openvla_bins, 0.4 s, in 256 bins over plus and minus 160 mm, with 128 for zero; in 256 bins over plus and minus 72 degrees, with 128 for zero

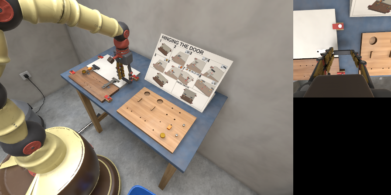R -123 -116 860, -2 66 75, 78 48 -40, 63. Base. Camera 642, 2 -65 -76

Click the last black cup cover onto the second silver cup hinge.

81 110 154 128 128 128 104 128 128 128
